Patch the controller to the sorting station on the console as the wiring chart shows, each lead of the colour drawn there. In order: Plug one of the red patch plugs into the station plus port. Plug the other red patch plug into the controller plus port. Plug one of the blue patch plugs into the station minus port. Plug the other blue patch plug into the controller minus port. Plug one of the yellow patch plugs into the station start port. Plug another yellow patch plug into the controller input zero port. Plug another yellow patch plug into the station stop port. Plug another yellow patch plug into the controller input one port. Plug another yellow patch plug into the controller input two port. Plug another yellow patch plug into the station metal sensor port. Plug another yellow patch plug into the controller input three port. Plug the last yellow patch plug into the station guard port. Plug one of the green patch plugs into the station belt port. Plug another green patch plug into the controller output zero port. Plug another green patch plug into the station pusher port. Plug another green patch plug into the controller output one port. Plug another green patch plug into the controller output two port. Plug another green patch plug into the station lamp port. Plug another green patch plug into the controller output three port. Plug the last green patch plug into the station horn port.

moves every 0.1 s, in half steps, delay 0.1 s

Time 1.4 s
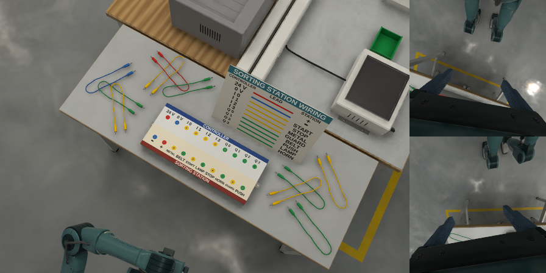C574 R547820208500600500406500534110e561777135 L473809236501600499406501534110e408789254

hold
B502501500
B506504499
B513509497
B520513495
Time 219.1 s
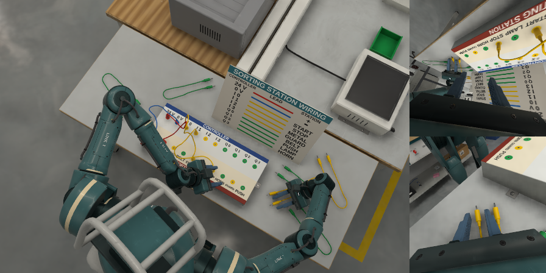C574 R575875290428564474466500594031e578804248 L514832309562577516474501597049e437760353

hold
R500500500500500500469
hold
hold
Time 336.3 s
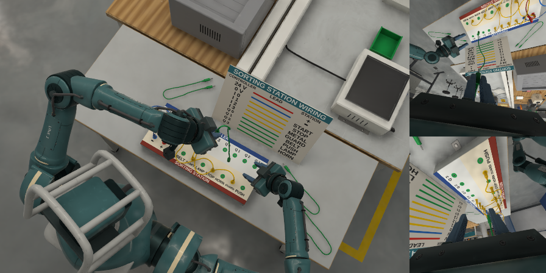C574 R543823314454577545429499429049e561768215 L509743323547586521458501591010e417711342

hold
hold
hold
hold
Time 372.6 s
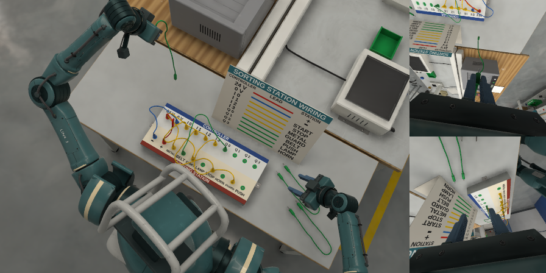C574 R582824302452577543433500426049e601767205 L465741399526591531421501562010e396732350

hold
hold
hold
hold
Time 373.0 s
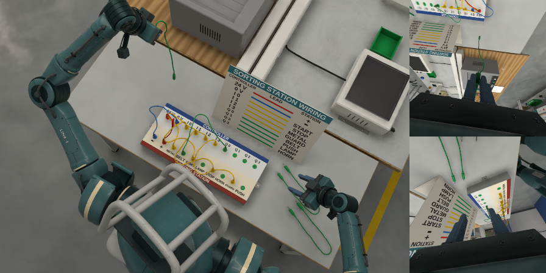C574 R582824302452577543433500426049e601767205 L465741399526591531421501562010e396732350

hold
hold
hold
R501502496
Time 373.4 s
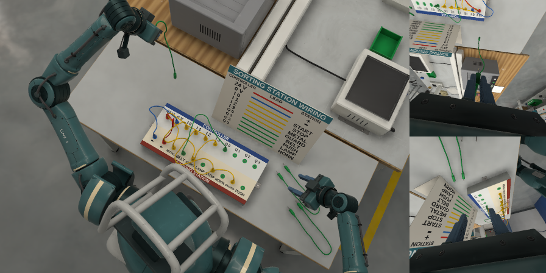C574 R582824302452577543433500426049e601767205 L465741399526591531421501562010e396732350

R501502492
R501504485500498500500 L501498498
R503506480 L501498496
R505510474500496500500 L503496493500502500500
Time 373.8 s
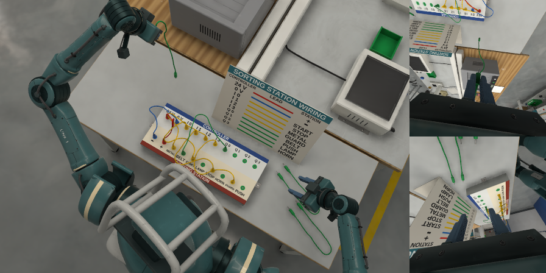C574 R582825299452577542434500425049e600767203 L465741399526591531421501562010e396732350

R506512472 L504494491
R507512471500496500500 L506492489502504501500
R505512470500496500500 L508492486503504499500
R507512471500496500500 L510488480501504498500
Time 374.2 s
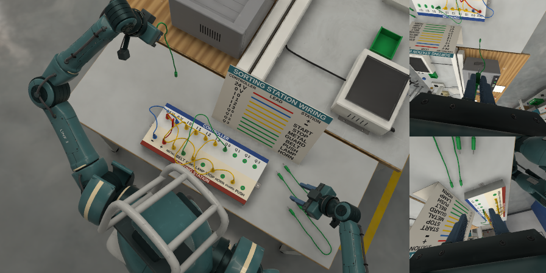C574 R584827293451577541436500423049e598767199 L466739397527591532423500564010e396732350

R506510472500496500500 L511484476501506498500
R505510474498496499500 L516484470501508498500e500488494
R505510476 L520484465501510498500e500486494
R504506484500498500500 L524482460501510498500
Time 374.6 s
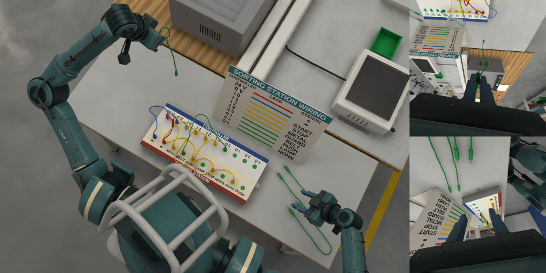C574 R585829288450577539438500421049e597766196 L469737391529591531426501567010e396730349

R504504491 L525480456503512499500
L529480451503514497500
L534478444501514496500
L539480442501514496500
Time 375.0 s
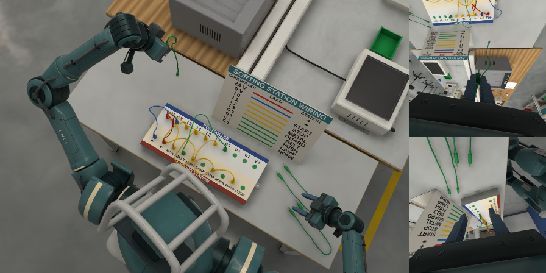C574 R586830286449577539438500421049e596766195 L475732381534589530433501574010e397728348

L544484440501514498500
L549488437501514498500e522478493
L552492436501516496500e522478493
L555494435501516496500e527480497
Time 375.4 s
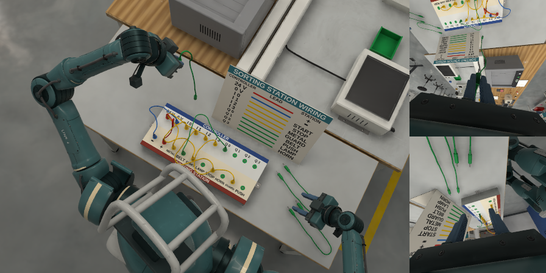C574 R586830286449577539439500421049e596766195 L485729368538589527441501581010e402724348

L559496435501516496500e535480498
L559500435501514498500
L558502432501514496500
L558506432501514496500
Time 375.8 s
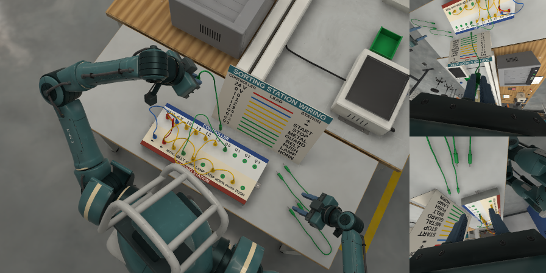C574 R586830286449577539439500421049e596766195 L500729352543587523451501587010e411719347

L559510435501514498500
L561514435501514498500e546480492
L563518436501514498500e546480492
L560518437501514498500e548484492
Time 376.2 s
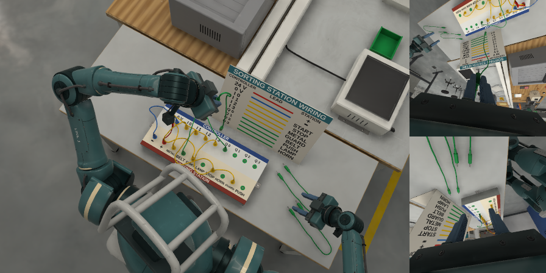C574 R586830286450577539439500421049e596766195 L513732338546587519461501592010e421714346

L558520438501514498500
L557522440501512498500
L556524442499512497500
L555524444499512497500
